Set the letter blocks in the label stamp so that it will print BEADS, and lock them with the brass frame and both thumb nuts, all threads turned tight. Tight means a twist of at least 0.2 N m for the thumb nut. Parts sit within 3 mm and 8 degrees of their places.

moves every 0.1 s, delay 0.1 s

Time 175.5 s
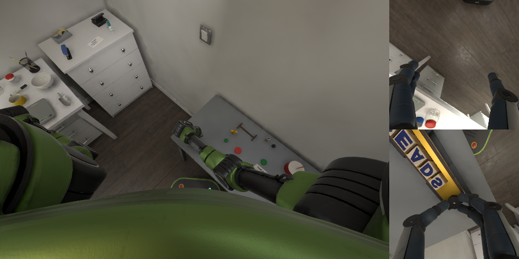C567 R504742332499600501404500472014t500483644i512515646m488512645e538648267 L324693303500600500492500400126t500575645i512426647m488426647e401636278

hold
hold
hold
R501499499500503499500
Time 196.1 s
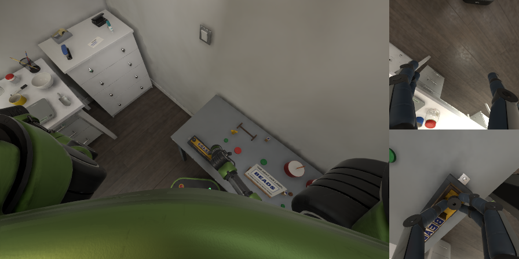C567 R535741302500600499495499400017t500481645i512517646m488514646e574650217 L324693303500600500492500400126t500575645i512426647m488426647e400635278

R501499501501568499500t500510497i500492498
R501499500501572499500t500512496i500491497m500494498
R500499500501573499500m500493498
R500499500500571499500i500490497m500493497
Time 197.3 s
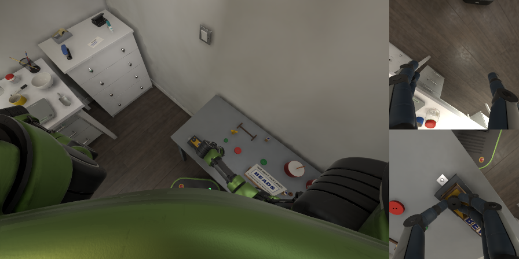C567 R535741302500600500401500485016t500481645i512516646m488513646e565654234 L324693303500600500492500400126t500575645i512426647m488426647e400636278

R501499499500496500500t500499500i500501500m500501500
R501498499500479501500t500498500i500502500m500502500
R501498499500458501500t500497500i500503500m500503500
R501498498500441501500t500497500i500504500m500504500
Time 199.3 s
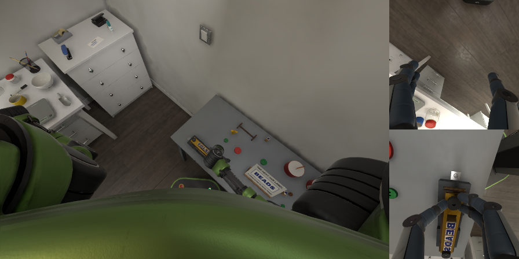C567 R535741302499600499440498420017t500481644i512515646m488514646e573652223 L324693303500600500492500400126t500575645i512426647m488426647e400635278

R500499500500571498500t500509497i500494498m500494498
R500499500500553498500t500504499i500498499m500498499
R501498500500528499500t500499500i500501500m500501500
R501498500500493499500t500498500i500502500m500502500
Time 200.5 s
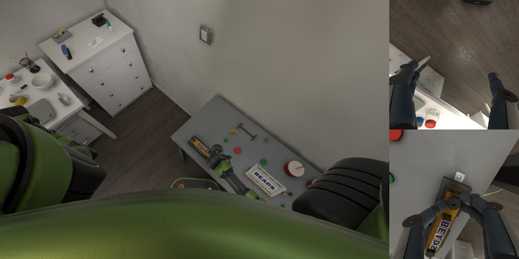C567 R535741302501600498480498402022t500479646i512517647m488517647e574651220 L324693303500600500492500400126t500575645i512426647m488426647e400635278

R501500501502465501500t500506498i500497498m500498499
R501499501502482501500t500510496i500493497m500495498
R501499500502504501500t500512495i500491496m500492497
R501499499501524500500i500490496
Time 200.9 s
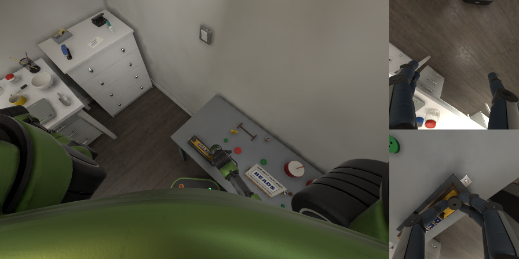C567 R535741302500600499515499401018t500481645i512517646m488516646e573650215 L324693303500600500492500400126t500575645i512426647m488426647e400635278

R501499499501539500500t500511496i500489496m500491497
R501499500501552500500i500490497
R501499500501562500500i500491497
R501499501501569499500m500493498
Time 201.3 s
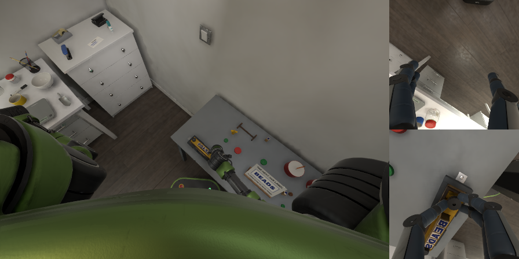C567 R535741301500600499474499404016t500481644i512515646m488514645e574651218 L324693303500600500492500400126t500575645i512426647m488426647e400635278

R501499500501572499500
R501499500501573498500
R500499500500571498500t500509497i500493498m500494498
R500498500500552498500t500503499i500497499m500498499
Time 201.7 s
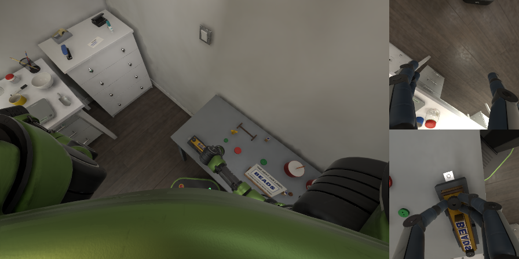C567 R535742302499600500414499450016t500481644i512515646m488514646e570653228 L324693303500600500492500400126t500575645i512426647m488426647e400635278

R500498500500527499500t500499500i500501500m500501500
R501498499500492499500t500498500i500502500m500502500
R501497499499463500500t500497500i500503500m500503500
R501498499499443500500i500503500m500503500
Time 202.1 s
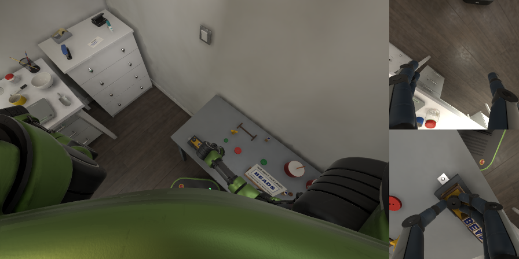C567 R535741302500600500404500472021t500479645i512517646m488516646e566654233 L324693303500600500492500400126t500575645i512426647m488426647e401635278

R501499498500434500500
R501499499501430500500i500503500m500503500
R502499499501429500500t500502501i500497500m500499501
R502499499501435501500t500503501i500496500m500497501
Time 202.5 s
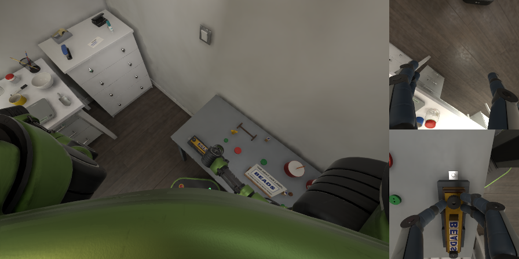C567 R535741302500600498446499416025t500477645i512520646m488519646e572653225 L324693303500600500492500400126t500575645i512426647m488426647e400636278

R502500499501443501500t500504500
R501500500502450501500t500505500i500497500m500497500
R501500501502465501500t500504498i500498499m500498499
R501500501502482501500t500509497i500495498m500495498
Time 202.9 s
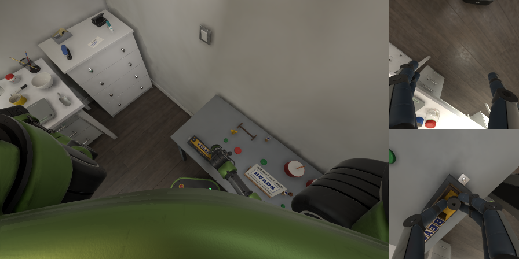C567 R535741302501600498506498400020t500480646i512517647m488516647e574650217 L324693303500600500492500400126t500575645i512426647m488426647e400635278

R501500500501504501500t500512495i500490496m500491496
R501500499501524500500
R500500499501539500500t500511496i500490497m500491497
R501499500501552500500
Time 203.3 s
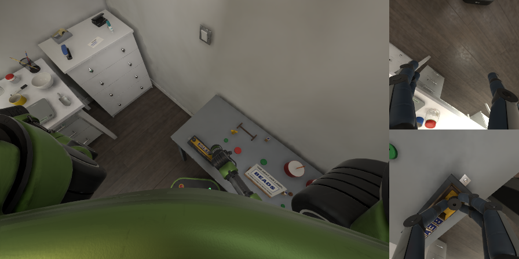C567 R535741302500600499502499400017t500481645i512515646m488515646e574650216 L324693303500600500492500400126t500575645i512426647m488426647e400635278

R501499500501562500500
R500499500501569499500t500512496
R500499500501572499500
R500499500501573498500
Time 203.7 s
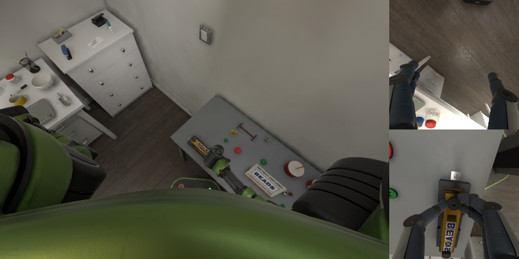C567 R535741302499600499440498420017t500481645i512515646m488514646e573652223 L324693303500600500492500400126t500575645i512426647m488426647e400635278

R500499500501571498500t500510497i500493498m500494498
R500499500500552498500t500504499i500497499m500498499
R500499500500528499500t500499500i500501500m500501500
R501498500500493499500t500498500i500502500m500502500
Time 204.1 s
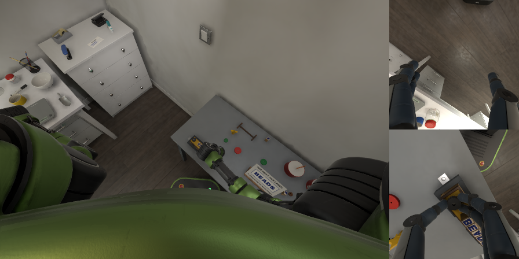C567 R535741302500600500403500476018t500480645i512515646m488515646e567654232 L324693303500600500492500400126t500575645i512426647m488426647e400635278

R501498500500463500500t500497500i500503500m500503500
R501498499500443500500i500503500m500504500
R501498499500433500500m500503500
R502498499500430500500t500501500i500503500m500503500
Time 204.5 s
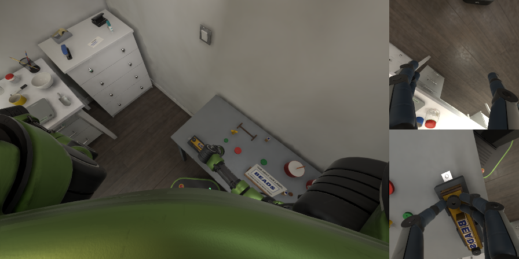C567 R535741302499600499418499443024t500477645i512519646m488518646e569654229 L324693303500600500492500400126t500575645i512426647m488426647e401636278

R502499499501429500500t500503500i500498500m500498500
R502500499501435500500t500504500i500496500
R501500499502443501500t500504500
R501500500502450501500t500501499i500501500m500501500
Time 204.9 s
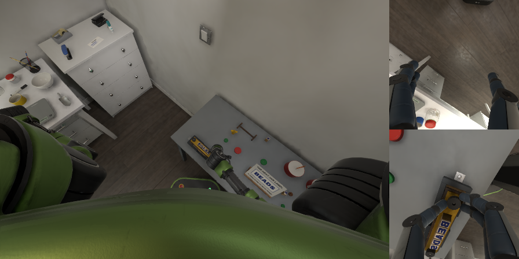C567 R535741302501600498480498402021t500479645i512517646m488517646e574651220 L324693303500600500492500400126t500575645i512426647m488426647e400635278

R501500500502465501500t500506498i500498499m500498499
R501500501502482501500t500510496i500494498m500494498
R501500500501504501500t500512496i500492497m500492498
R501500499501524500500t500511496i500491497
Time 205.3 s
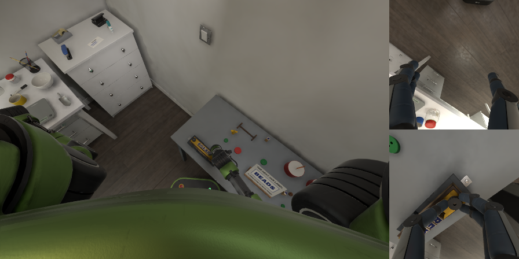C567 R535741302500600499515499401018t500482644i512517646m488516645e573650215 L324693303500600500492500400126t500575645i512426647m488426647e400635278

R501499499501539500500m500493498
R501499499501552500500m500493498
R501499500501562500500
R501499500501569499500t500511496
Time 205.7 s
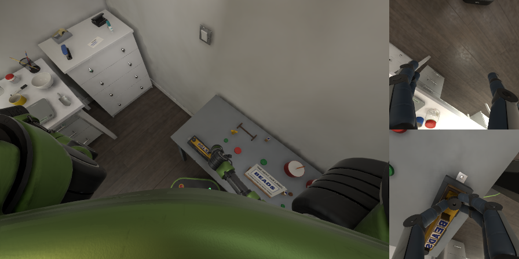C567 R535741302499600499474498404017t500482644i512516646m488515645e574651218 L324693303500600500492500400126t500575645i512426647m488426647e400635278

R501499500501572499500
R501499500501573498500
R500499500500571498500
R500499500500553498500
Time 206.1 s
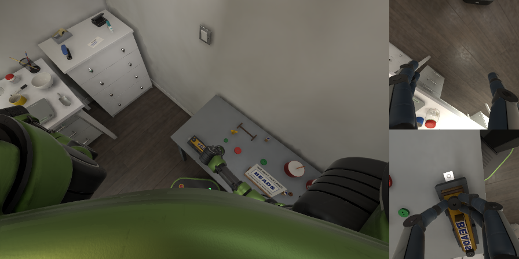C567 R535741302499600500414499450017t500482644i512516646m488515645e570653228 L324693303500600500492500400126t500575645i512426647m488426647e400635278

R500499500500532499500
R500499499500514499500
hold
hold
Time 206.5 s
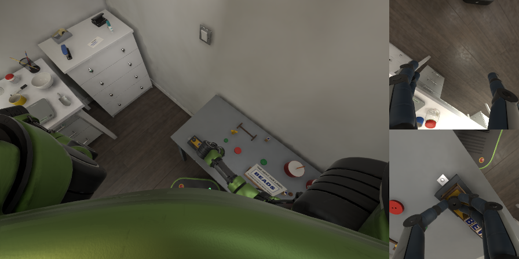C567 R535741302500600500401500484016t500482644i512516646m488515645e565654233 L324693303500600500492500400126t500575645i512426647m488426647e400635278

hold
R500499500500500500500t500509497i500494498m500495498
R500499500500495500500t500503499i500498499m500498499
R500498500500477500500t500499500i500501500m500501500
R500497499500456500500t500498500i500502500m500502500
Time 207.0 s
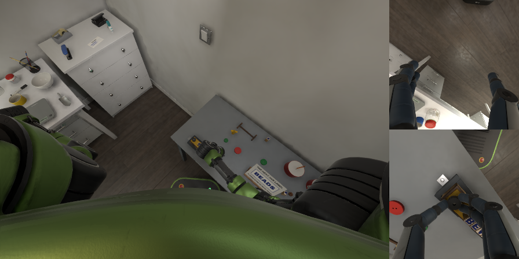C567 R535741302500600500401500483017t500481645i512516646m488515645e565654234 L324693303500600500492500400126t500575645i512426647m488426647e400635278

R500497499500440500500t500498500i500503500m500503500
R501498499500432500500
R501499499500430500500
R502499499501430500500t500503501i500497501m500498501
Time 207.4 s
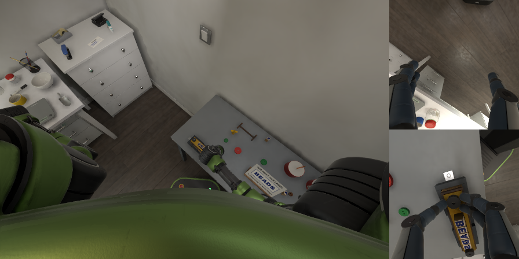C567 R535741302500600499425499434023t500478645i512519646m488517645e571653227 L324693303500600500492500400126t500575645i512426647m488426647e401635278

R501500499501436501500
R502501499501444501500t500504501i500496501m500497501
R501501500502452501500t500502499i500500499m500501500
R501500500502467501500t500506497i500496498m500497499
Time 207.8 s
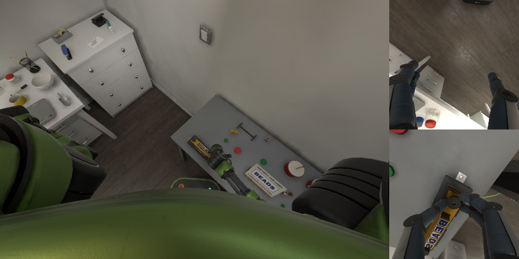C567 R535741302501600498488498401020t500480646i512517647m488516646e574651218 L324693303500600500492500400126t500575645i512426647m488426647e400635278

R501500500502484501500t500511495i500493497m500494497
R501500499501506501500t500512496i500491497m500492497
R501500499500525500500t500511496i500490497m500491497
R501500499500540500500t500509497i500492497m500493498
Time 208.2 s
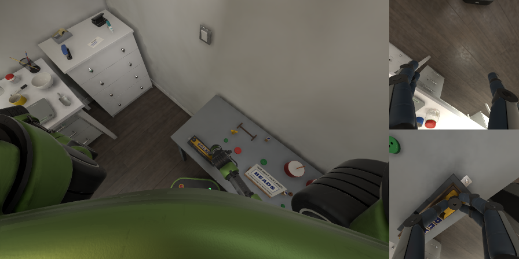C567 R535741302500600499513499401017t500482644i512517646m488515646e574650215 L324693303500600500492500400126t500575645i512426647m488426647e400635278

R501500500501553500500t500510496i500492497
R501500500501563499500t500511496i500492497
R501499500502569499500t500512496m500493498
R501499500501573498500
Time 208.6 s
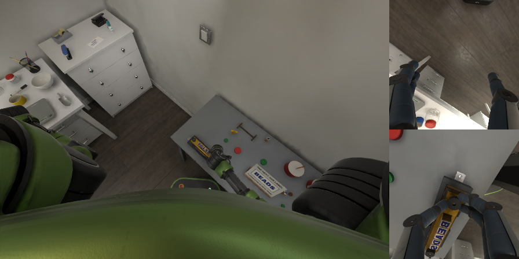C567 R535742302499600498464498407017t500481645i512515646m488514646e574651221 L324693303500600500492500400126t500575645i512426647m488426647e400635278

R501499500501574498500
R500499500500570498500t500509497i500494498m500495498
R500499500500550498500t500503499i500498499m500498499
R500499500500524499500t500499500i500501500m500501500
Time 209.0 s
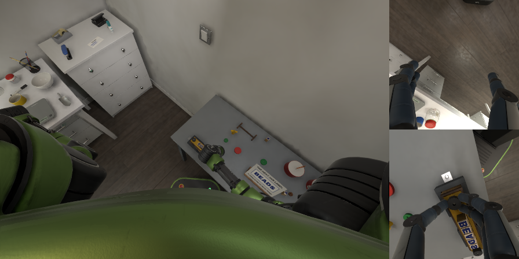C567 R535742302499600500408499460017t500481645i512515646m488514646e568654231 L324693303500600500492500400126t500575645i512426647m488426647e400635278

R500498499500489499500t500498500i500502500m500502500
R500497499500461500500t500497500i500503500m500504500
R501497499500442500500i500503500m500503500
R502498499500433500500
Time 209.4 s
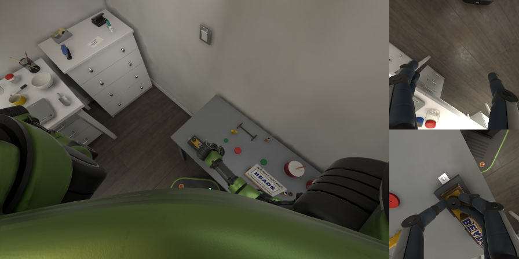C567 R535741302500600500407500464022t500478645i512517646m488516646e567654231 L324693303500600500492500400126t500575645i512426647m488426647e401635278

R502499499500430500500i500502500m500503500
R502499499501430500500t500503501i500497501m500498501
R501500499501436501500m500497501
R501500499502443501500t500504501
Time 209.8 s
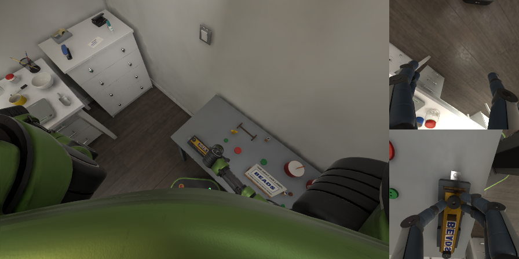C567 R535741302500600498456498410025t500478645i512519646m488519646e573652222 L324693303500600500492500400126t500575645i512426647m488426647e400635278

R501501500502451501500t500501500i500499500m500499500
R502500501502467501500t500506497i500497498m500497498
R502500501502484501500t500510495i500493497m500494497
R501500500501507501500t500510496m500494497
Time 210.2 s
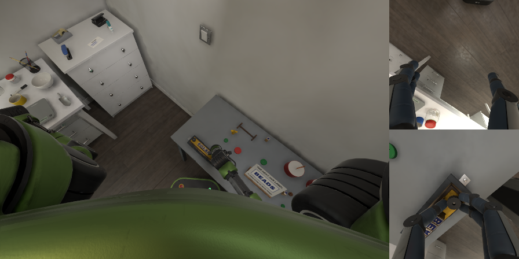C567 R535741302501600498511498401020t500480646i512517647m488516646e574650215 L324693303500600500492500400126t500575645i512426647m488426647e400635278

R501500499500526500500t500509497i500492498m500493498
R501499499500540500500
R501499500501552500500
R501499500502562499500t500510497
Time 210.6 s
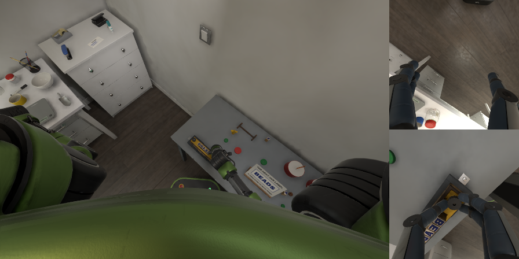C567 R535742302500600498494498400017t500481644i512516646m488515646e574651217 L324693303500600500492500400126t500575645i512426647m488426647e400635278

R501499500502569499500t500511496i500492497m500493497
R501499500501572498500
R501499500501573499500
R500499500500569499500t500508497i500494498m500495498
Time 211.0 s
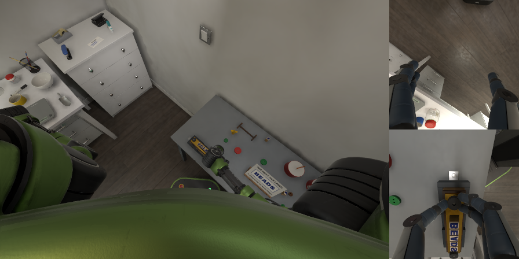C567 R535742302499600499430499428016t500481645i512515646m488514645e571653226 L324693303500600500492500400126t500575645i512426647m488426647e400635278

R501499500500549499500t500503499i500498499m500498499
R500498500499524499500t500499500i500501500m500501500
R500498499499489499500t500498500i500502500m500502500
R500497499499460500500t500497500i500503500m500503500
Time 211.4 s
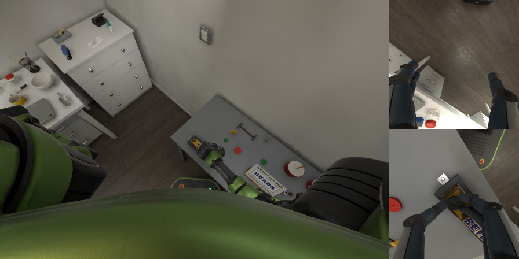C567 R535741302500600500402500480018t500480645i512516646m488515646e566654233 L324693303500600500492500400126t500575645i512426647m488426647e401635278

R501497499500441500500m500503500
R502498498500433500500t500499500
R501499498500429500500i500503500m500503500
R501499499501429500500t500502501i500497501m500498501
